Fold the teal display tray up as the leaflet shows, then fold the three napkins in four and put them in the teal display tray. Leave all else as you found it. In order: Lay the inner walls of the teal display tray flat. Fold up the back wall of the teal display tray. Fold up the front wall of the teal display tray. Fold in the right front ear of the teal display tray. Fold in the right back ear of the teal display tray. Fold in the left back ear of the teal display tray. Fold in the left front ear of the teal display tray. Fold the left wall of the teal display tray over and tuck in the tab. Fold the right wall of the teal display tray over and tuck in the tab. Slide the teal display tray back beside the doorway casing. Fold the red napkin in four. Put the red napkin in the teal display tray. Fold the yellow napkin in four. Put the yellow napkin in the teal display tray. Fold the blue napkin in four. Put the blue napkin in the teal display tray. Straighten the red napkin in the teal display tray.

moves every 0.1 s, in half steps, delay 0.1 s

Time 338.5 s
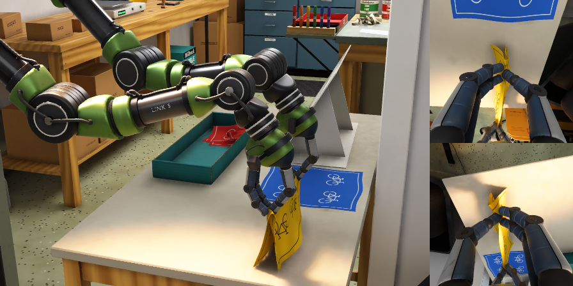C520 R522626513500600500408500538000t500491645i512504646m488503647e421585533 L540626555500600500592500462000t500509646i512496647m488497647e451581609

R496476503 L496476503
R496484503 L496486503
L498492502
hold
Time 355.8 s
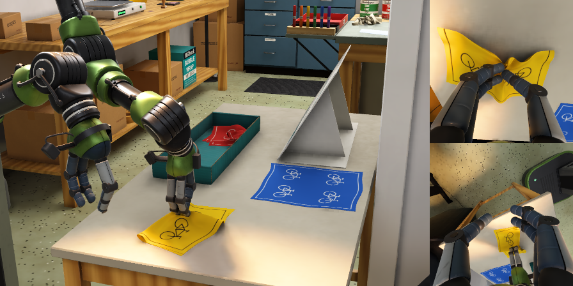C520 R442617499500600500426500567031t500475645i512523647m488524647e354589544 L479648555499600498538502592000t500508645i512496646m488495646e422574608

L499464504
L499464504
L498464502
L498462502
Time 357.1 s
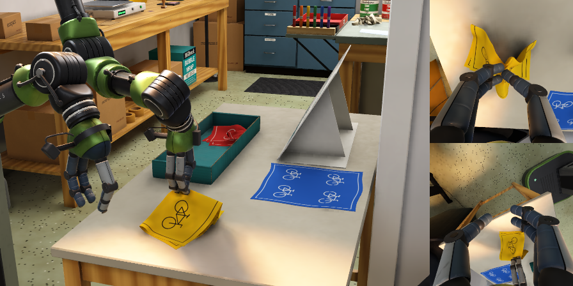C520 R442617499500600500426500567031t500475645i512523647m488524647e354589544 L479636555498600497538503592000t500508645i512496646m488495646e421575609

R498454502e502460500 L498454502e500460500
R498440502e506452497 L498440502e500452500
R498438502e506450497 L498438502e500450500
R500442502e504450497 L498442502e500450500
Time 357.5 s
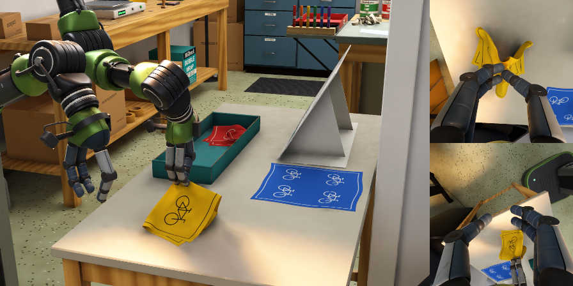C520 R442609499500600500426500567031t500475645i512523647m488524647e355581544 L479628555498600497538503592000t500508645i512496646m488495646e421568610

R498450502e502450500 L498448502e500450500
R498450502e502450500 L498450502e500450500
R498454502e500450500 L498454502e502450500
R498464502e496450501 L498466502e502450500
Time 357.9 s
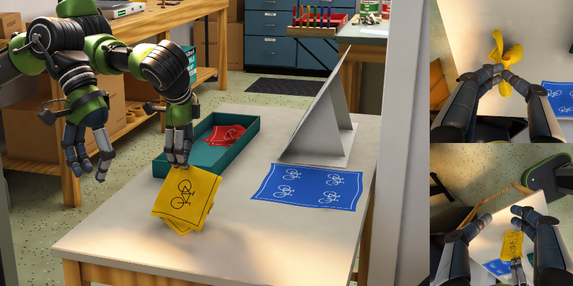C520 R442600499500600500426500567031t500475645i512523647m488524647e355573544 L479619555498600497538503592000t500508645i512496646m488495646e421559610

hold
hold
hold
hold
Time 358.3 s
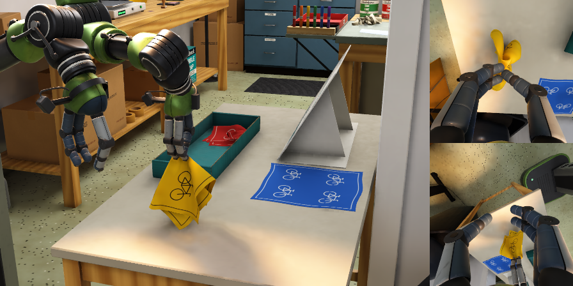C520 R442597499500600500426500567031t500475645i512523647m488524647e354568545 L479616555498600497538503592000t500508645i512496646m488495646e421555610

hold
hold
hold
hold
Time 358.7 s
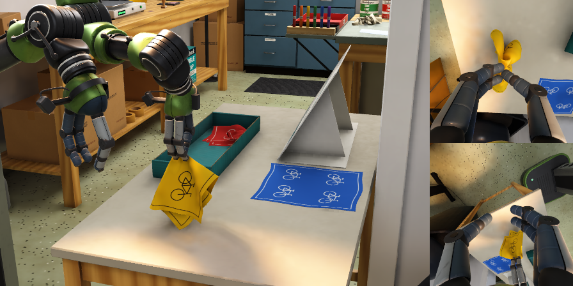C520 R442597499500600500426500567031t500475645i512523647m488524647e354569544 L479616555498600497538503592000t500508645i512496646m488495646e421555610

hold
hold
hold
L494496503498498498500
L489496504494496499500
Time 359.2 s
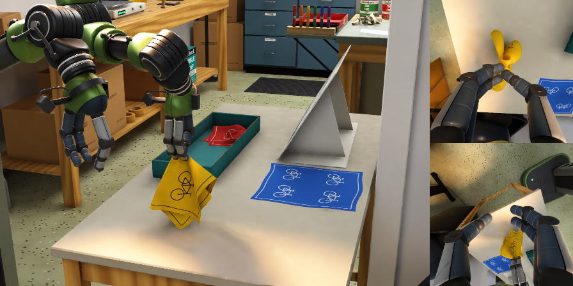C520 R442597499500600500426500567031t500475645i512523647m488524647e354569544 L479616555499600497538503592000t500508645i512496646m488495646e421555610

L476496504491494498500
L469496506487492498500
L462494505487490496500
L464494505485488497500
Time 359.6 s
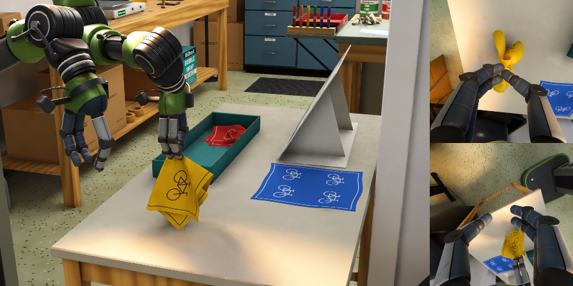C520 R442597499500600500426500567031t500475645i512523647m488524647e354569544 L475616555500600492535508594000t500508645i512496646m488496646e418557613

L462494505485488497500
L462494505483488497500
L463494507485488497500
L463494507485488497500
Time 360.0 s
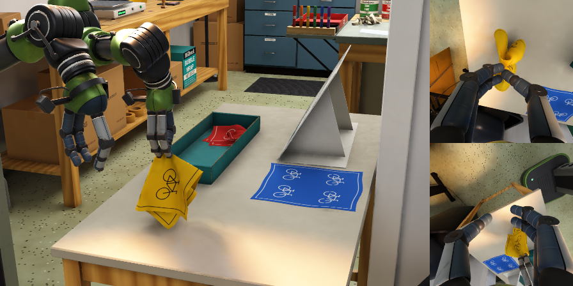C520 R442597499500600500426500567031t500475645i512523647m488524647e354569544 L468614556504598482527516595000t500508645i512496646m488496646e411562620

L463496509485488497500
L463498507485488497500
L463500509487488496500
L463504509487486498500
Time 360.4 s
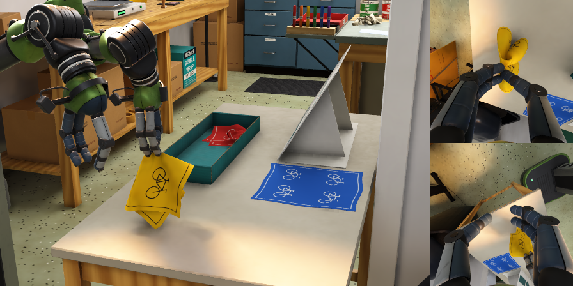C520 R442597499500600500426500567031t500475645i512523647m488524647e354569544 L463614556507597475522523595000t500508645i512496646m488496646e407564625

L463508511489486498500
L466512512491486498500
L466516516493486497500
L470518522493486497500
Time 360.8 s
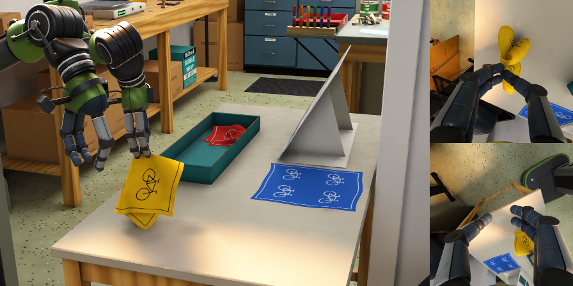C520 R442597499500600500426500567031t500475645i512523647m488524647e354569544 L457616558511595470514528595000t500508645i512496646m488496646e403566630

L478518524493490497500
L489518528
L499518529
L506518531
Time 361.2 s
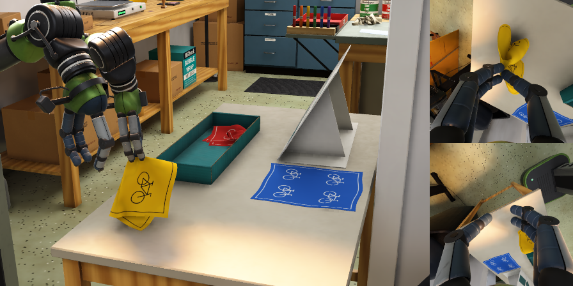C520 R442597499500600500426500567031t500475645i512523647m488524647e354569544 L454619562514594468509531595000t500508645i512496646m488496646e399568637

L508518531
L510518531
L510516531
L510516531
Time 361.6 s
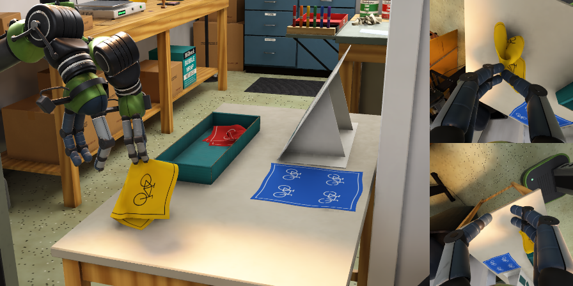C520 R442597499500600500426500567031t500475645i512523647m488524647e354569544 L455622567514594468509531595000t500508645i512496646m488496646e397568639

L510516531
L510518531
L512516530
L512516532500500500500
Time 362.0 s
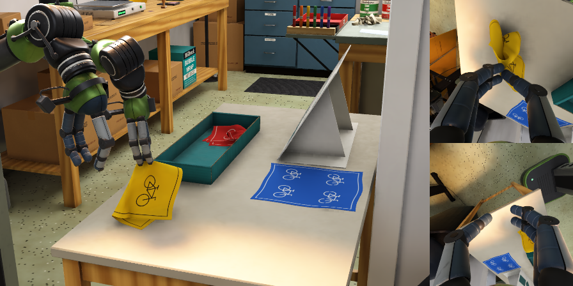C520 R442597499500600500426500567031t500475645i512523647m488524647e354569544 L457625572514594468509531595000t500508645i512496646m488496646e396568642

L512516532500502502500
L512514532
L512514532500502502500
L510514533
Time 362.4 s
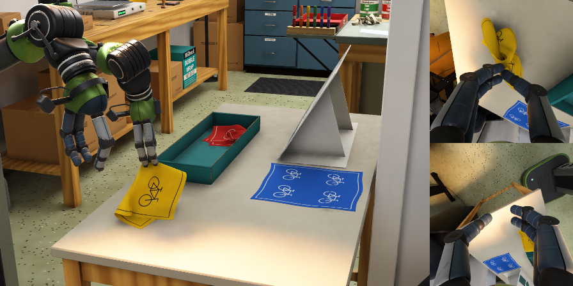C520 R442597499500600500426500567031t500475645i512523647m488524647e354569544 L459628577513594468510531594000t500508645i512496646m488496646e395568644

L510516531498502500500
L508516533
L510514533498502500500
L510514533500502502500
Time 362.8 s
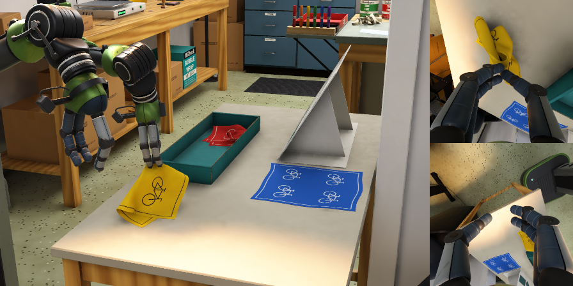C520 R442597499500600500426500567031t500475645i512523647m488524647e354569544 L461631583512594467511532594000t500508645i512496646m488496646e393569647

L512514530500502502500
L512514530500502502500
L512512532500502500500
L511512535500504500500
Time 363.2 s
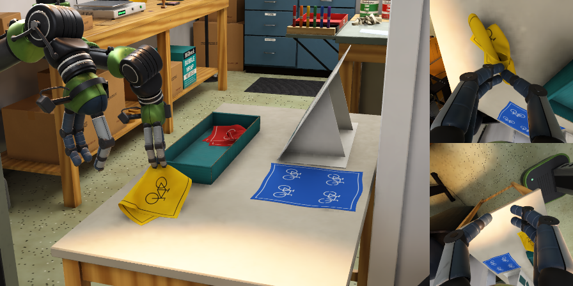C520 R442597499500600500426500567031t500475645i512523647m488524647e354569544 L464634588510594466512532594000t500508645i512496646m488496646e392569648

L511510535
L512508534498504502500
L512506534
L511506535498504502500
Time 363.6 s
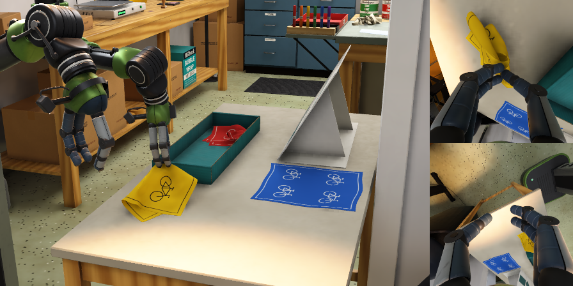C520 R442597499500600500426500567031t500475645i512523647m488524647e354569544 L466635594508594466513533593000t500508645i512496646m488496646e391569649

L510506533
L510506533500504502500
L512506534
L513506536500504502500
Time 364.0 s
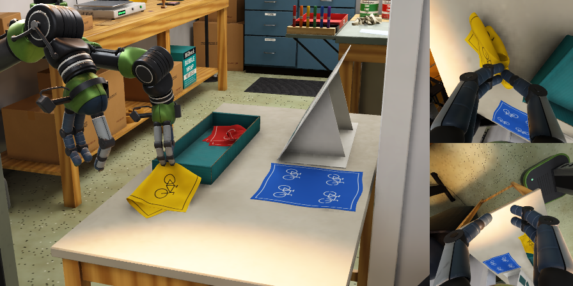C520 R442597499500600500426500567031t500475645i512523647m488524647e354569544 L468637599506593465515534593000t500508645i512496646m488496646e390569650

L512508534
L512508532500504502500
L511506526
L508502519500502500500
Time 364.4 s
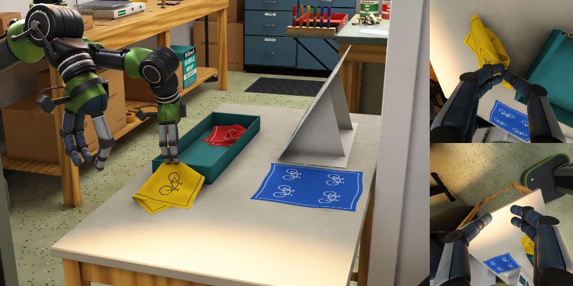C520 R442597499500600500426500567031t500475645i512523647m488524647e354569544 L470638605504594465516534593000t500508645i512496646m488496646e389569650

L502500512
hold
hold
hold
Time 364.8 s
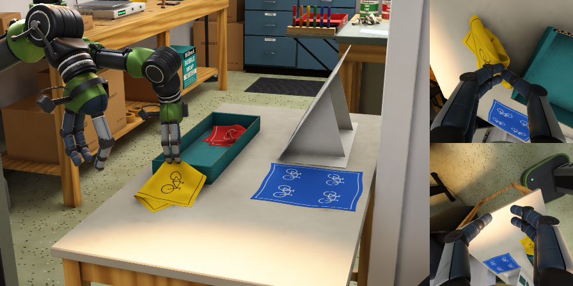C520 R442597499500600500426500567031t500475645i512523647m488524647e354569544 L471638607504594465517534593000t500508645i512496646m488496646e389569650

L498502498502500500500
L497506496504502501500
L495512495510502500500
L495518493514504501500
L492522491518504501500
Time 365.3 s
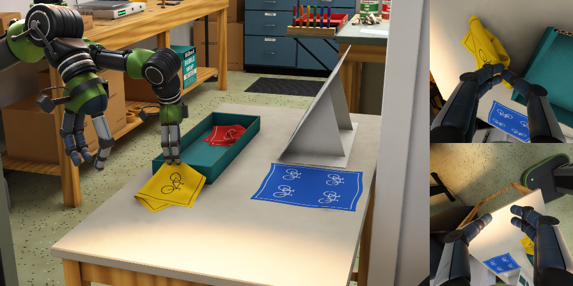C520 R442597499500600500426500567031t500475645i512523647m488524647e354569544 L470640606504595468518531593000t500508645i512496646m488496646e391569649

L494522491518504501500
L492524491520504500500
L492524491518504501500
L492518491514504499500
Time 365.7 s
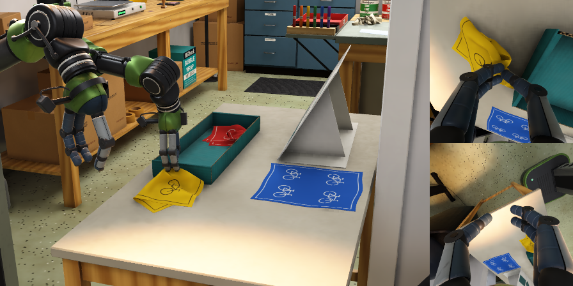C520 R442597499500600500426500567031t500475645i512523647m488524647e354569544 L470644605503597478520521596000t500508645i512496646m488496646e394569647

L495512495510502500500
hold
L498502500
hold
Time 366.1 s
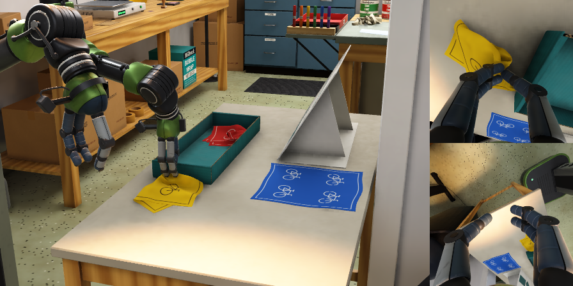C520 R442597499500600500426500567031t500475645i512523647m488524647e354569544 L469646604502599485521514597000t500508645i512496646m488496646e396568645

hold
Lt500497499i500503499m500502499
Lt500505500i500494500m500494500
Lt500513501i500484501m500485501
Lt500515501i500481501m500482501
Li500485500
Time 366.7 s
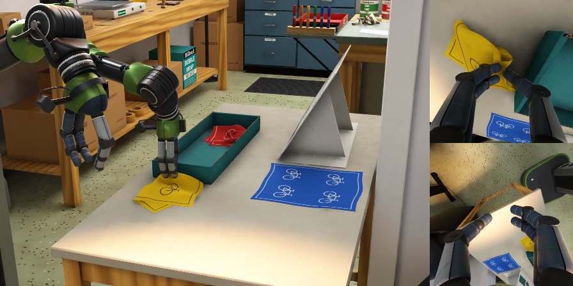C520 R442597499500600500426500567031t500475645i512523647m488524647e354569544 L469647604502599485521514597010t500516645i512488647m488488647e396568645

Lt500506500
hold
Li500499500
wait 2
L498496500
L498488500
